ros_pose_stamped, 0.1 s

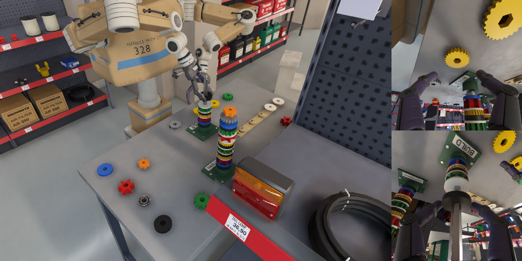R 395 21 199, 43 25 -87, -50 87 0, 52, tips 0 -35 146, 0 34 146. L 273 112 56, 28 -41 -87, 81 58 -1, 74, tips 0 46 146, 0 -45 147. Base. Camera 987 -646 754, -53 55 -65, 71 70 1
right_pose: {position: {x: 0.3948, y: 0.0212, z: 0.1991}, orientation: {x: -0.249, y: 0.934, z: 0.067, w: 0.249}}
right_gripper: {position: 0.0522}
right_thumb: {thumb_x: 0.0000, thumb_y: -0.0352, thumb_z: 0.1458}
right_index: {index_x: 0.0000, index_y: 0.0336, index_z: 0.1463}
left_pose: {position: {x: 0.2728, y: 0.1118, z: 0.0564}, orientation: {x: 0.439, y: 0.861, z: -0.122, w: 0.226}}
left_gripper: {position: 0.0737}
left_thumb: {thumb_x: 0.0000, thumb_y: 0.0455, thumb_z: 0.1459}
left_index: {index_x: 0.0000, index_y: -0.0448, index_z: 0.1468}
base: {forward: 0.0000, left: 0.0000, turn_left: 0.000}

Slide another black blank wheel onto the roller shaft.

right_pose: {position: {x: 0.3948, y: 0.0210, z: 0.1768}, orientation: {x: -0.248, y: 0.933, z: 0.068, w: 0.250}}
right_gripper: {position: 0.0377}
right_thumb: {thumb_x: 0.0000, thumb_y: -0.0260, thumb_z: 0.1442}
right_index: {index_x: 0.0000, index_y: 0.0208, index_z: 0.1437}
left_pose: {position: {x: 0.2731, y: 0.1117, z: 0.0563}, orientation: {x: 0.439, y: 0.861, z: -0.121, w: 0.226}}
left_gripper: {position: 0.0742}
left_index: {index_x: 0.0000, index_y: -0.0451, index_z: 0.1468}
